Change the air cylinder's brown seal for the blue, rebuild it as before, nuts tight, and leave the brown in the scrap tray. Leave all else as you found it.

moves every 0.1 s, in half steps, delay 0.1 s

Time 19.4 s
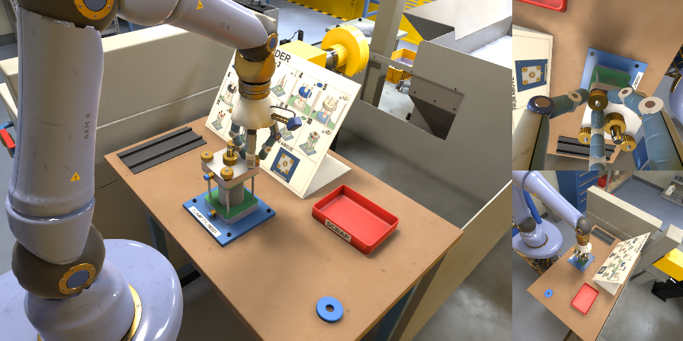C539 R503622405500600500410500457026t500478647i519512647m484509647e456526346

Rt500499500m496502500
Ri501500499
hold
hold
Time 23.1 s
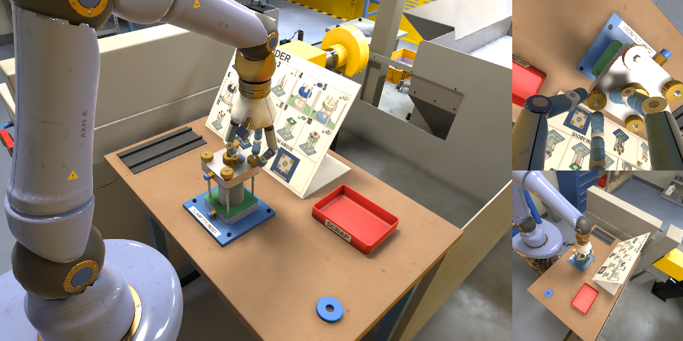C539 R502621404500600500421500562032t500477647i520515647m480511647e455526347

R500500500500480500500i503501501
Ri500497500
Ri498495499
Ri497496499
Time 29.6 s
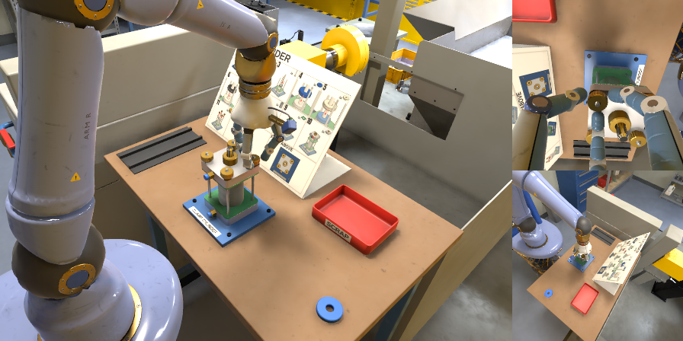C539 R503621404500600500401500486031t500476647i520512647m480512647e456526346

R500500500500558500500
R502500500500556500500
R502500500500556500500
R500500502500556500500
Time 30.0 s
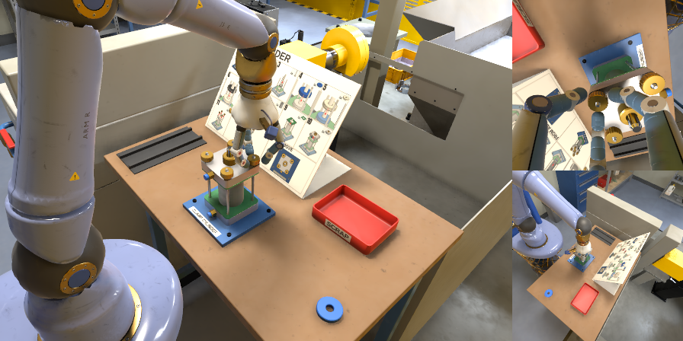C539 R503621404500600500404500529031t500476647i520512647m480512647e455526347

R500498500500552500500
R500498500500530500500
R500500500
hold
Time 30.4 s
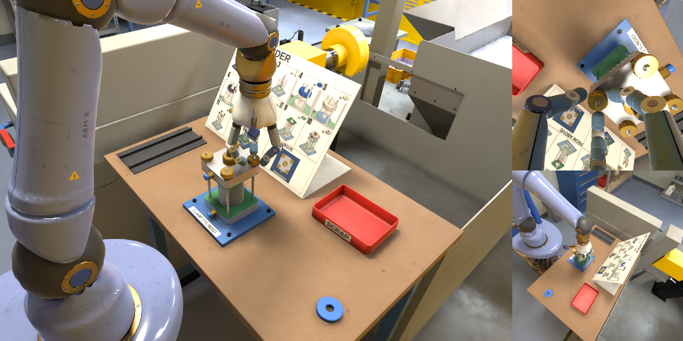C539 R503621404500600500414500552031t500476647i520512647m480512647e455526347

hold
R500500500500500500500
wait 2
Rt500504500i497497500m503498500
Rt500506500i495497500m504497500
Rt500506500i495497500m504497500
Rt500501500i497498500m505497500
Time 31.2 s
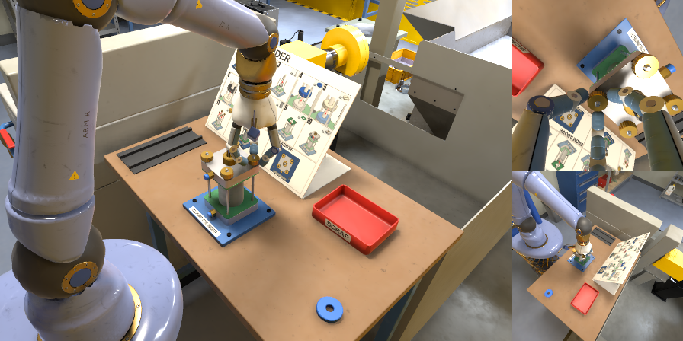C539 R503621404500600500414500552025t500480647i518511647m482510647e455526347

Ri499499499m505497500
Rt500504498i495497497m503498498
Rt500509497i491495496m507496496
Rt500509496i490494495m508496495
hold
Rt500508497
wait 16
R500498500500494500500
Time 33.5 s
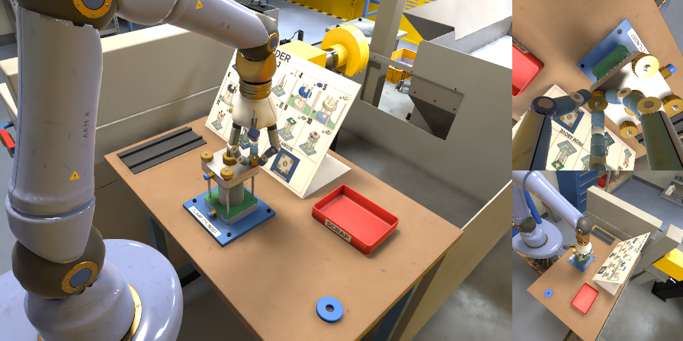C539 R503621404500600500414500552021t500481647i517510647m485509646e455526347

R500498500500474500500
R498498500500454500500
R498498500500444500500
R500498500500442500500
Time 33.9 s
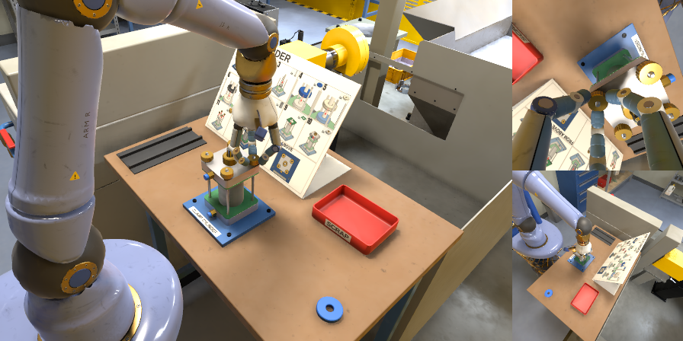C539 R503621404500600500404500529021t500481647i516511647m485509646e455526347

R500498500500442500500t500509496i490493495m509496495
R500498500500444500500t500510496i489492495m510495495
R500498500500444500500i488491494m511494495
R500498500500444500500
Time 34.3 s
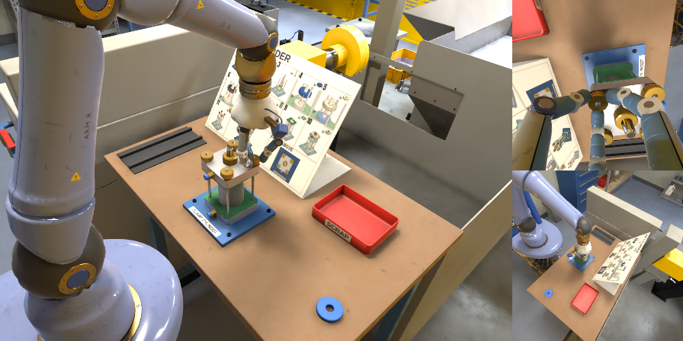C539 R503621404501600500401500486021t500482647i516511647m485509646e456526346

R500498500500448500500t500509496i489491494m510495495
R500498500500468500500t500508496i490492495m509496495
Rt500507497i492492496m508496496
hold
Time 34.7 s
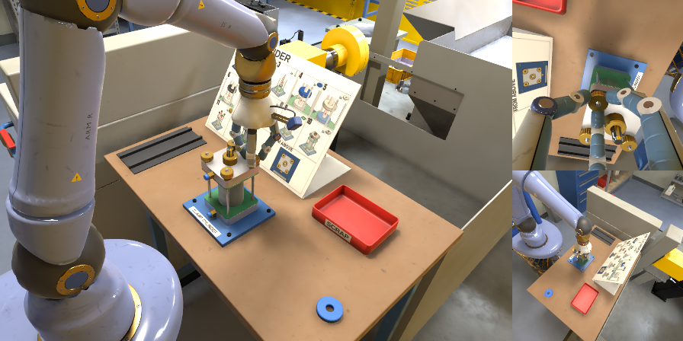C539 R503621404501600500410500457021t500482647i516511647m485509646e456526346

hold
R500500500t500508497i490492495m509496496
R500498500t500509496i489491494m510495495
Rt500508497i490492495m509496496
R500496500t500507497i491492495m508496496
Rt500508497i490492495m509496496
R500500500t500510496i488491494m511495495
Ri487490493m511494494
hold
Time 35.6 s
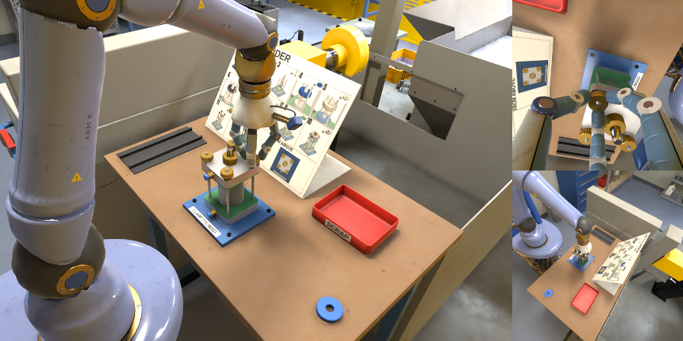C539 R503621404501600500410500457024t500480647i518512648m483510647e456526346

hold
hold
hold
Rt500508496i489491494m509496495
hold
Rm509496496
Rt500508497i491494496m507495497
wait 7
Rt500504498i495496498m504497498
Rt500501500i499500500m501500500
Rt500499500i501500500m499500500
Rt500499500i501501500m499501500
Rt500498500i502501500m498501500
Rt500497500i502501500m497501500
Rt500496500i503502500m497502500
Ri502500499
Rt500499499
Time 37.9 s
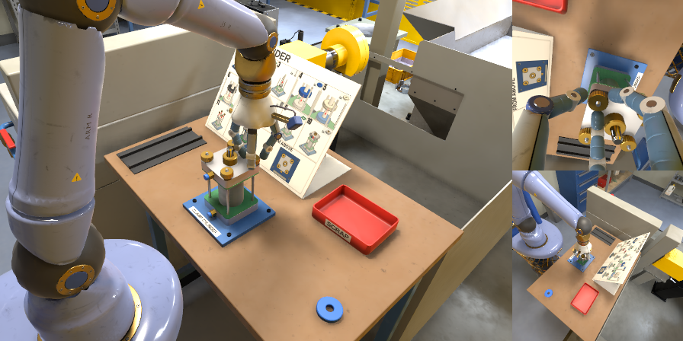C539 R503621404501600500410500457032t500476647i521513647m480512647e456526346

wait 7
Ri500499500
hold
hold
hold
R500500500500510500500
R500500500500534500500
R500500500500552500500
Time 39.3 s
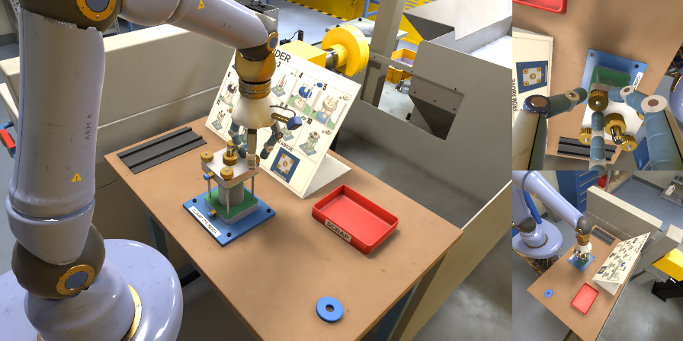C539 R503621404501600500407500463031t500476646i521512647m480512647e456526346

R500500498500556500500
R500500498500556500500
R500500500500558500500
R500498500500558500500
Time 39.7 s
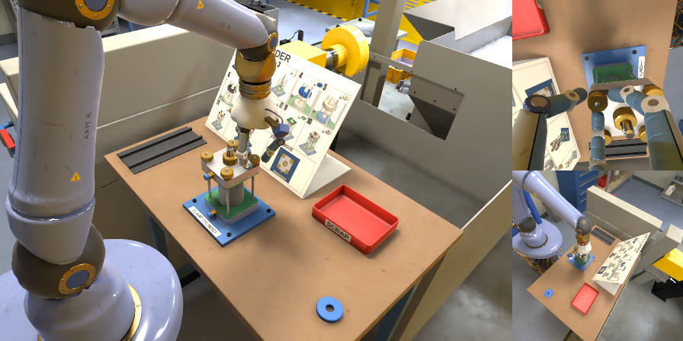C539 R503621404501600499400501506031t500476646i521512647m480512647e456526346

R500498500500556500500
R500500500500556500500
R500500500500546500500
R502500500500524500500
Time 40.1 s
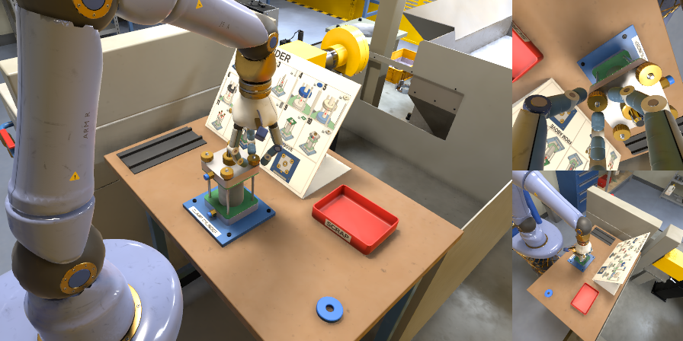C539 R503621404500600499411501546031t500476646i521512647m480512647e455526347

hold
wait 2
R500500498
hold
hold
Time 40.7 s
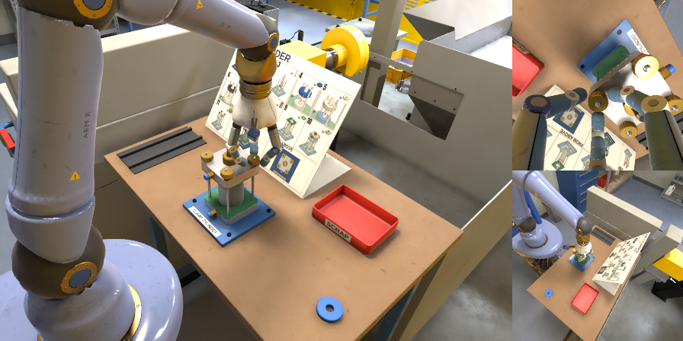C539 R503621404500600499414501552031t500476646i521512647m480512647e455526347

hold
Rt500504500i495498500m504497500
hold
Rt500504500i495498500m505497500
Rt500504501i498499500m501500500
Rt500504500i500500499
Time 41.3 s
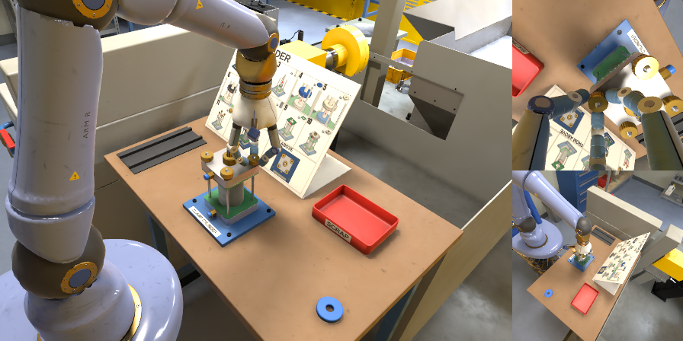C539 R503621404500600499414501552024t500480647i517510647m483510647e455526347

Rt500502499i496498498m505497498
Rt500504497i491495496m509494496
Rt500507496i487493495m513492494
Rt500508496i488493494m513492493
R500498500
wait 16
R500498500500488500500
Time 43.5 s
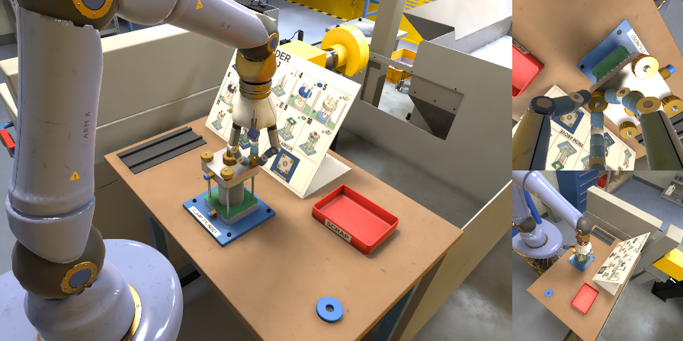C539 R503621404500600499414500552021t500482646i516509646m483509647e455526347

R500498500500466500500
R500498500500450500500
R500498500500444500500
R500498500500442500500
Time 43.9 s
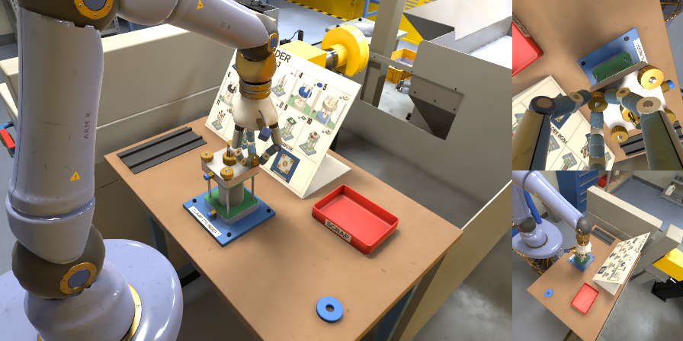C539 R503621404500600499402500521021t500481646i516509646m483508647e456526347

R500498500500442500500
R500498500500442500500
R500498500500444500500
R500498500500444500500
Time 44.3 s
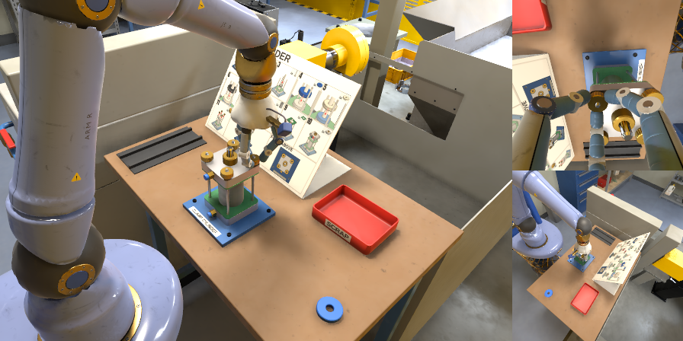C539 R503621404500600499403500477021t500481646i516509646m483508647e456526346

R500498500500454500500
R502498500500476500500
hold
hold
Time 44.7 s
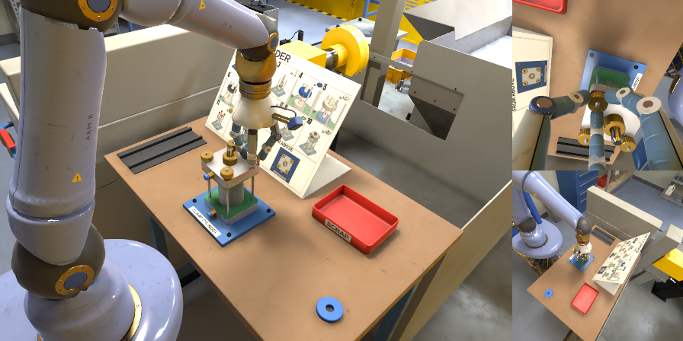C539 R503622404500600499410500457021t500482646i516509646m483509647e457526346

R500500500500500500500
hold
R502498500
Ri489493495m513495494
R502496500
R500500500
hold
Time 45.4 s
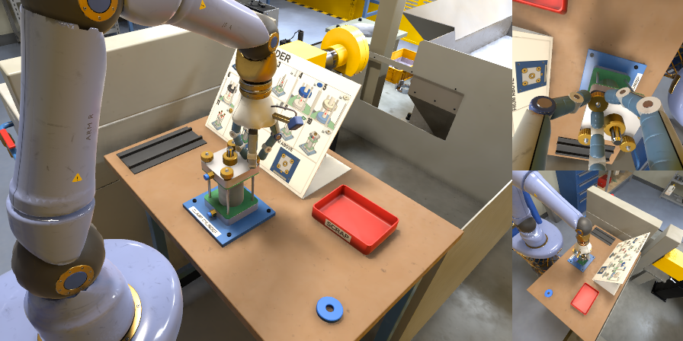C539 R503622404500600499410500457021t500482646i516509647m483509647e457526346

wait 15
Rt500504498i493496497m507496497
Rt500501500i499500500m501500500
Rt500499500i501500500m499500500
Rt500499500i501501500m499501500
Rt500498500i502501500m499501500
Rt500497500i502501500m498501500
Ri502501500
Rt500499500i502501500m498501500
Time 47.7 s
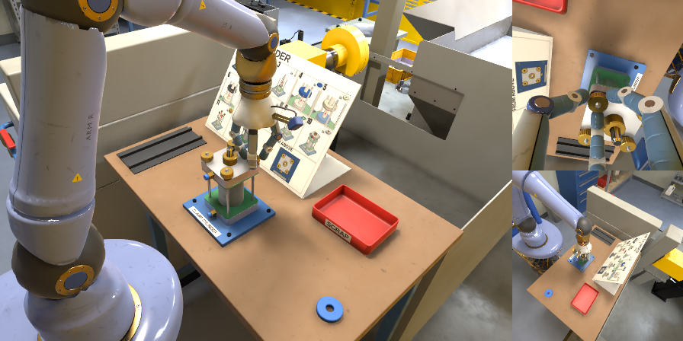C539 R503622404500600499410500457028t500478646i519511647m481511647e457526346

Rt500499500m499501499
hold
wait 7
R500500500500512500500
R500500500500534500500
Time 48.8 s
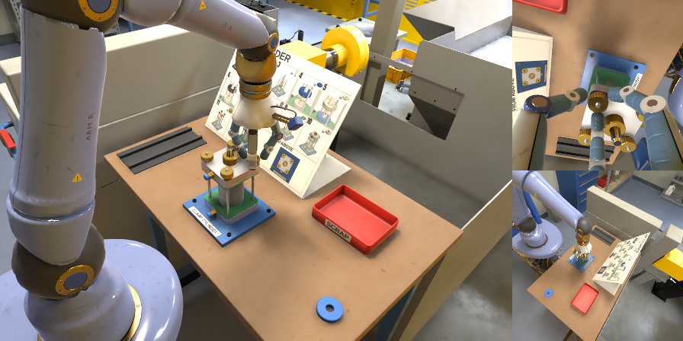C539 R503622404500600499409500458031t500477646i521512647m479512646e457526346

R500500500500550500500
R500498500500556500500
R500498500500558500500
R500500500500558500500
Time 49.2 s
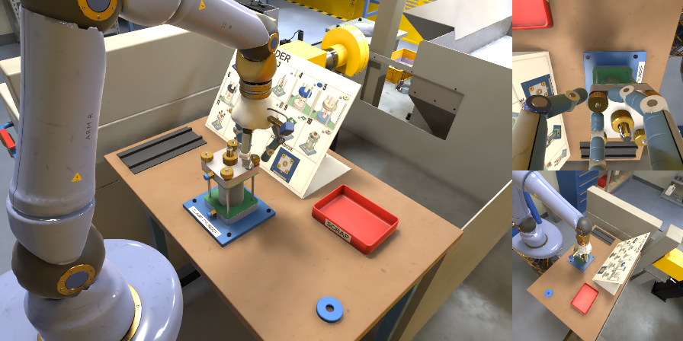C539 R503621404500600499400500494031t500477646i521512647m479512646e456526346

R500500500500556500500
R498500500500556500500
R498500500500556500500
R500500500500546500500
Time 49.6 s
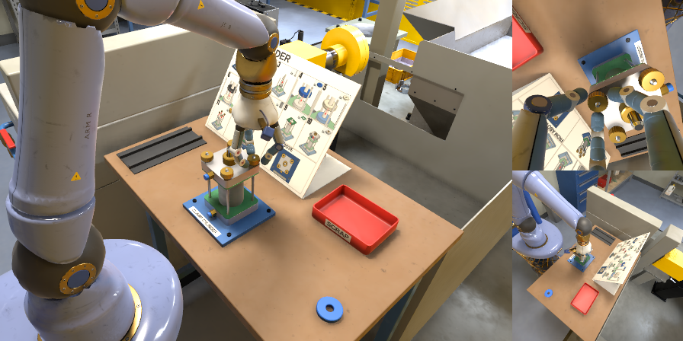C539 R503622404500600499407500537031t500477646i521512647m479512646e456526347

R500500500500522500500
hold
R502498500500500500500
hold
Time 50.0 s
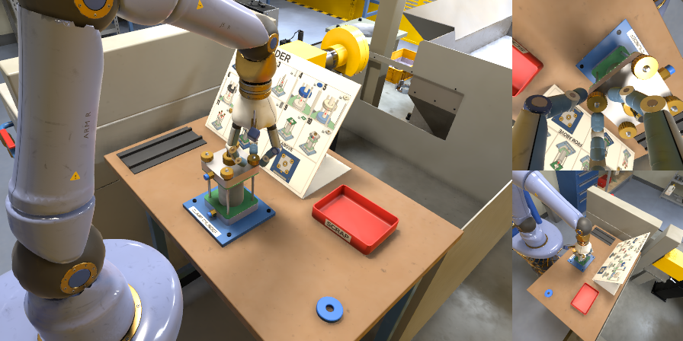C539 R503622404500600499414500551031t500477646i521512647m479512646e456526347

hold
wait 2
Rt500504500i494497499m504498500
hold
Rt500504500m504498500
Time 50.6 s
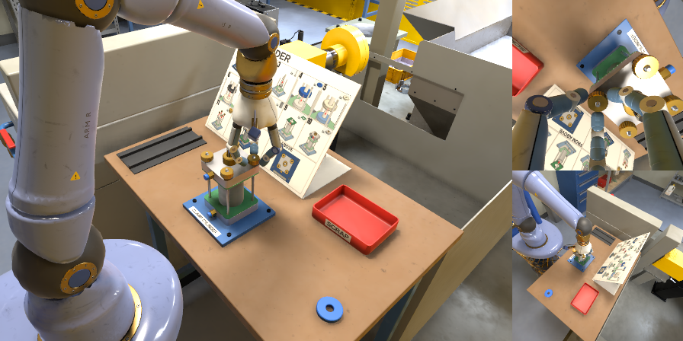C539 R503621404500600499414500551025t500479646i518510647m482511646e456526347

R500500500t500499500i500500499m504498500
Rt500499500m504498500
Rt500502499i497498499m502499499
Rt500506498i492496497m505497497
Ri493496498
Ri493496497
Rt500506498i492495497m506496497
Rm507496497
hold
Ri492495496
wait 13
R500500500500490500500
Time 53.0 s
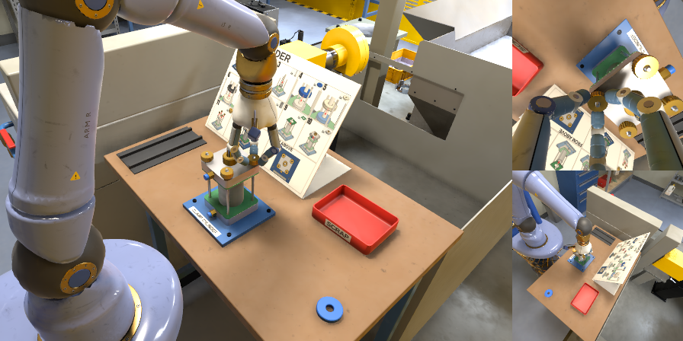C539 R503621404500600499414500551022t500481646i516510646m484509646e456526347

R500500500500466500500
R500500500500448500500
R500500500500444500500
R500500500500444500500t500506497i492494496m508497496
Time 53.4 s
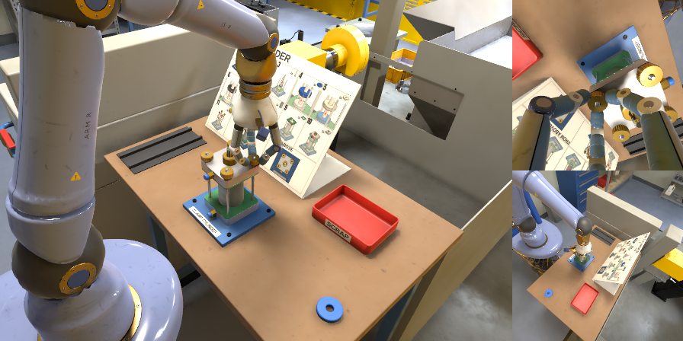C539 R503622404500600499403500525022t500481646i516510646m484509646e456526347

R500500500500444500500t500506498
R500500500500444500500t500507497i492493496
R500500500500442500500i491492495m510496496
R500500500500442500500m508497496
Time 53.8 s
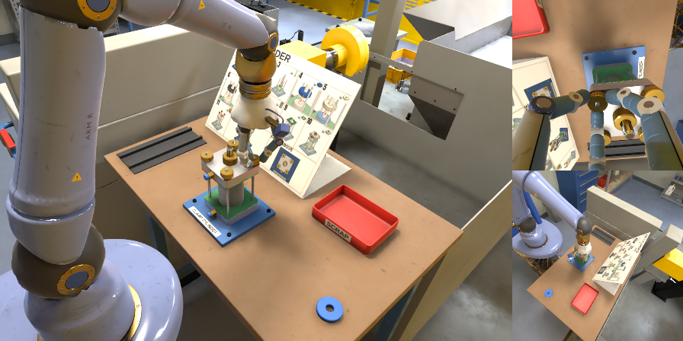C539 R503622404500600499402500482021t500481646i516510646m484509646e457526346

R500500500500454500500m509496496
R500500500500478500500t500508497i489492495m511495495
Rt500505498i493494496m507497497
hold
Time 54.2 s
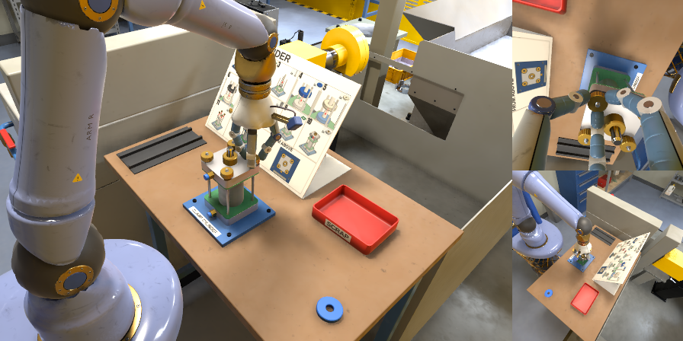C539 R503622404501600499410500457021t500481646i516510646m484509646e457526346

hold
Rm507498497
R500498500
hold
R500498500
R500496500
hold
R500500500t500507497i492492496m508497496
Ri491492495m509496496
hold
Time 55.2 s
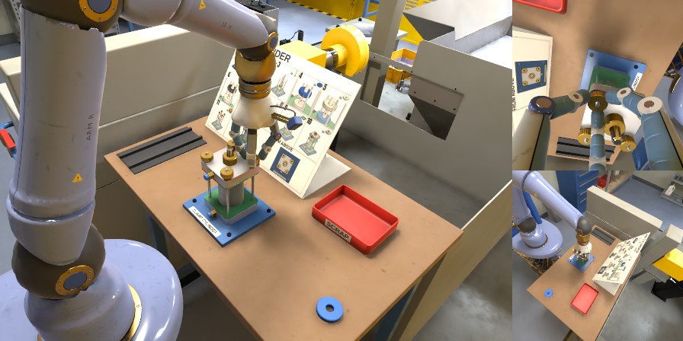C539 R503621404501600499410500457022t500481646i516510646m485509646e457526346

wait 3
Rt500506498i493493496m507498497
hold
hold
Ri492495496m506496497
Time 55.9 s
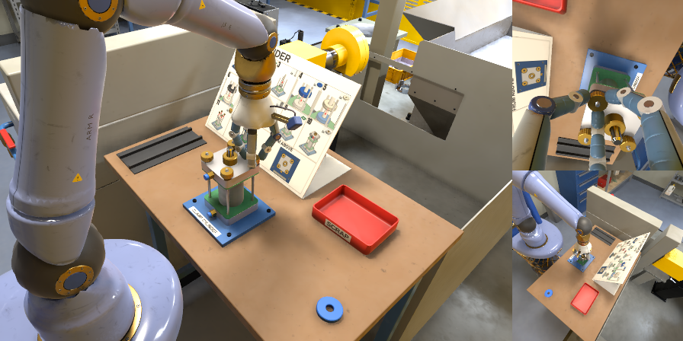C539 R503621404501600499410500457023t500480646i517510647m484509646e457526346

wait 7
Rt500504498i494496498m505497498
Rt500501499i498499499m501499499
Rt500499500i501500500m499500500
Rt500499500i501501500m499501500
Rt500498500i502501500m499501500
Rt500497500i502501500m498501500
Rt500498500
Rm498501500
Ri501500500m498501500
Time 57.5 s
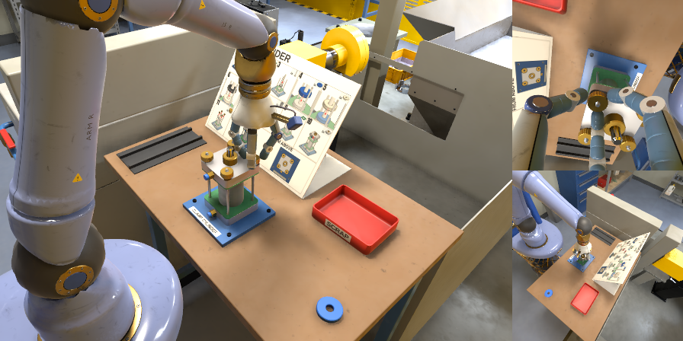C539 R503621404501600499410500457029t500477647i520512647m481511646e457526346

hold
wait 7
R500500500500506500500
R500500500500526500500
R500500500500546500500
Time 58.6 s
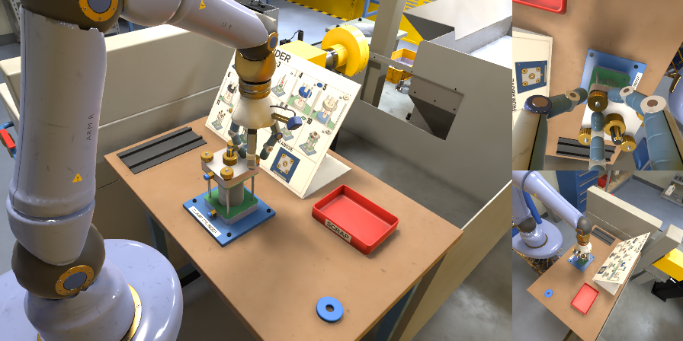C539 R503621404501600499408500461030t500477647i520512647m480511646e457526346

R500500498500556500500
R500500498500558500500
R502498500500558500500
R502498500500556500500
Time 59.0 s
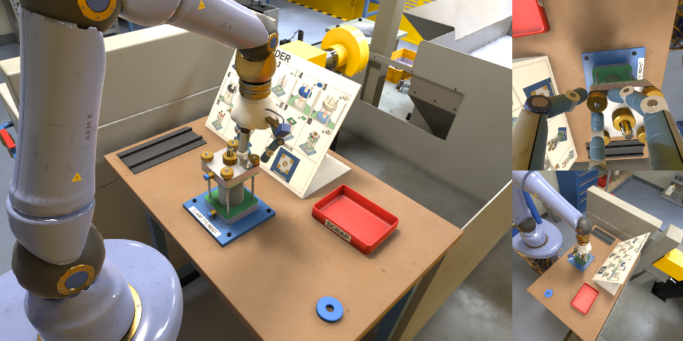C539 R503621404500600499400500502030t500477647i520512647m480511646e456526346

R500500500500556500500
R500500498500556500500
R500500500500552500500
R500500500500530500500
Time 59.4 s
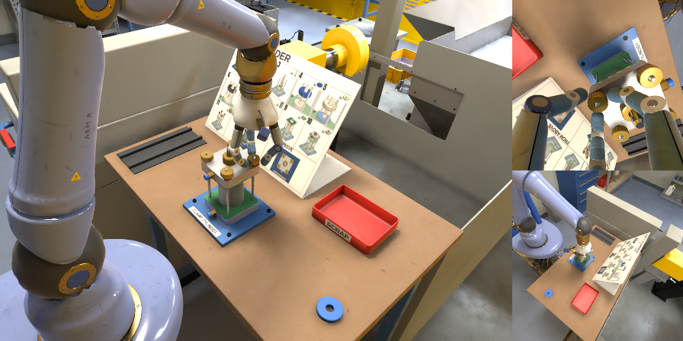C539 R503621404500600499410500544030t500477647i520512647m480511646e456526347

hold
hold
R498500500500500500500
hold
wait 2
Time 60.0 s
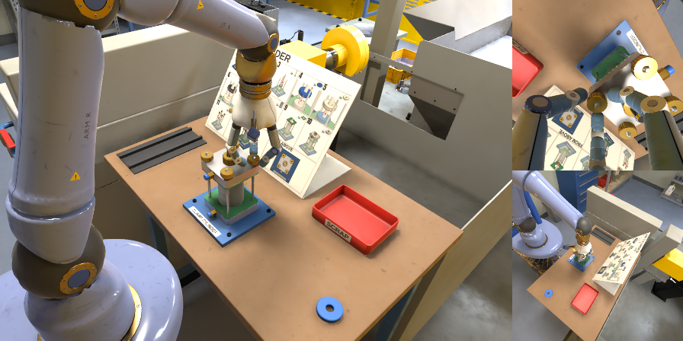C539 R503622404500600499414500551030t500477647i520512647m480511646e456526347

Rt500503500i497498500m502499500
Rt500505500i495497500m504498500
Rt500505500
Rt500502500i495497500m504498500
Rt500502499i498499499m502499499
Rt500505498i494496497m506497498
Rt500508496i490494494m510494495
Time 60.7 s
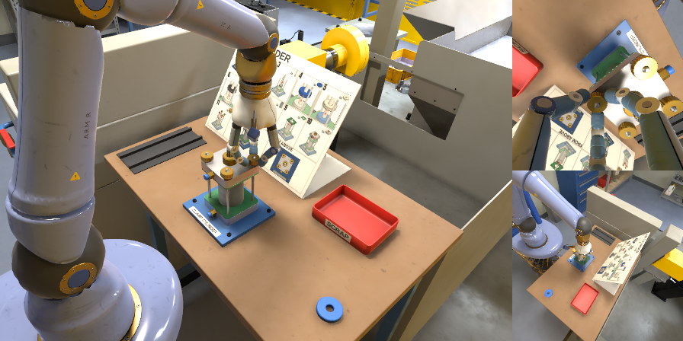C539 R503622404500600499414500551022t500481646i516509646m483510646e456526347

Rt500509496i488493494m511494495
Ri489494494
hold
hold
Rm510494495
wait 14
R500498500500494500500
R500498500500474500500
R502498500500454500500
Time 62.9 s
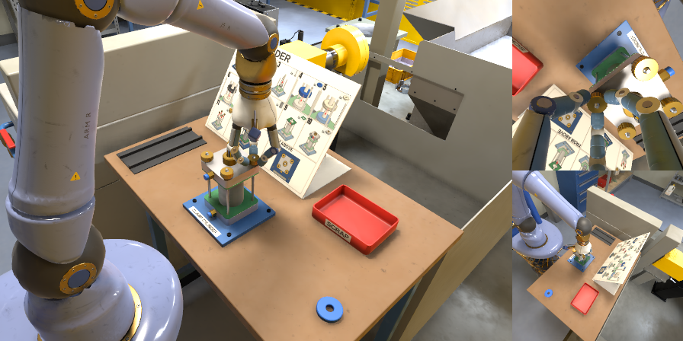C539 R503622404500600499410500544021t500481646i515509646m483509646e456526347

R502498500500444500500
R500498500500442500500
R500498500500444500500
R500498500500444500500
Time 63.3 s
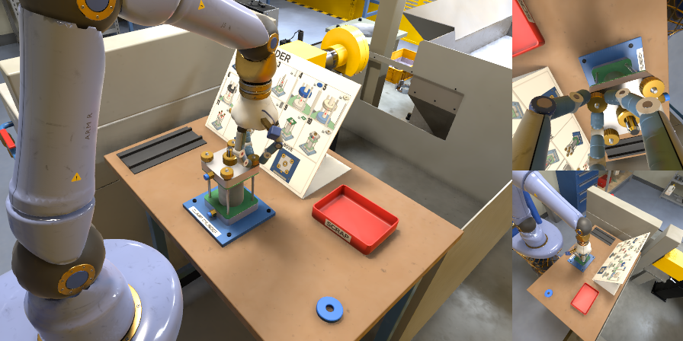C539 R503622404500600499400500502021t500481646i515509646m483509646e456526346

R500498500500442500500
R500498500500442500500
R500498500500450500500
R500498500500470500500
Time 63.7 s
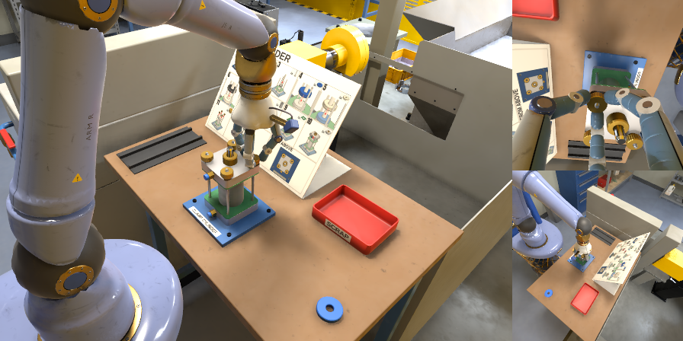C539 R503622404500600499408500461021t500481646i515509646m483509646e457526346

hold
Ri490492495m511495495
hold
R500500500
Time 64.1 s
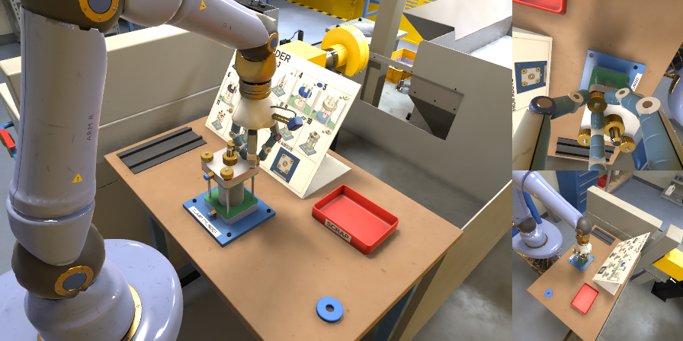C539 R503622404500600499410500457021t500481646i516509647m483510646e457526345

hold
R500498500
R502498500
hold
R500496500
R500500500
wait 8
Ri489494494m510494495
hold
hold
hold
hold
hold
hold
hold
Rt500505498i493496497m506496497
Rt500501500i499499500m501499500
Rt500499500i501500500m499500500
Rt500498500i501501500m499501500
Rt500498500i502501500m498501500
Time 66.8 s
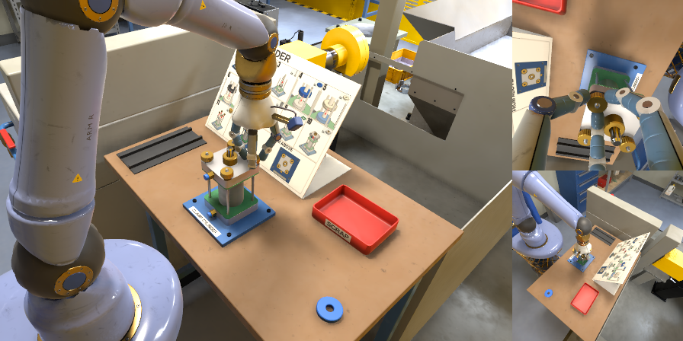C539 R503622404501600499410500457025t500479647i517510647m481511647e457526346

Rt500497500m498501500
Rt500498500i502501500
Ri503501500
hold
Rt500499500
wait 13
R500498498
hold
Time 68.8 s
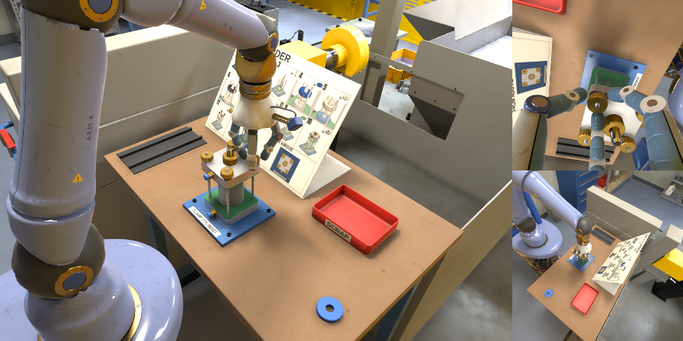C539 R503622404501600499410500457031t500476647i521511647m480512647e457526345

hold
hold
R500500502500514500500
R500500502500536500500
